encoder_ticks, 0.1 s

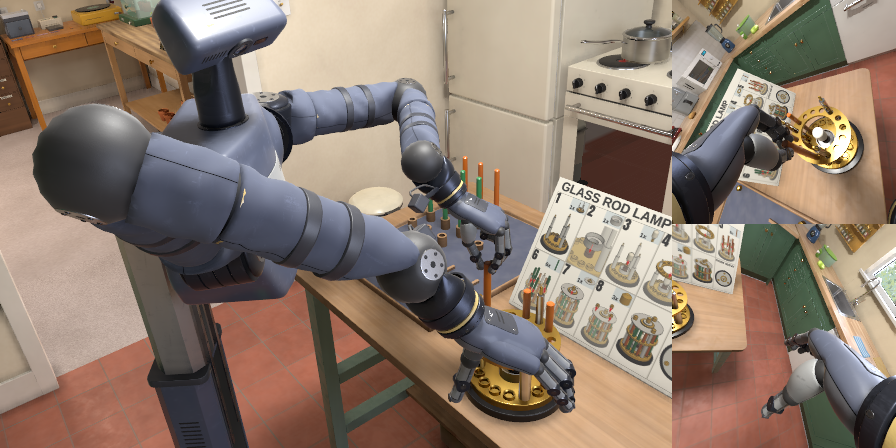R joints 6 134 -21 133 86 -23 50, 413 -372 340, 0 0 -100, 100 0 0, 96, tips 15 -12 123, 21 106 124, 4 106 125, -13 107 122, -28 104 102. L joints 82 34 -91 126 -137 79 -105, 463 31 247, 6 0 -100, -93 35 -5, 3, tips 14 -37 124, 23 -58 126, 6 -53 125, -10 -43 56, -22 -42 51. Torso joints 781. Base. Camera 287 -917 892, -8 87 -49, 99 3 -11
2122,3578,1806,3558,3025,1787,2613,96,15,-12,123,21,106,124,4,106,125,-13,107,122,-28,104,102,2982,2433,1013,3482,485,2946,858,3,14,-37,124,23,-58,126,6,-53,125,-10,-43,56,-22,-42,51,781,0,0,2048

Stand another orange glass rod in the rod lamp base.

2122,3578,1806,3558,3025,1787,2613,96,15,-12,123,21,106,124,4,106,125,-13,107,122,-28,104,102,2965,2430,1001,3479,459,2939,865,0,15,-50,120,22,-46,122,6,-49,124,-11,-42,56,-22,-42,51,781,0,0,2048
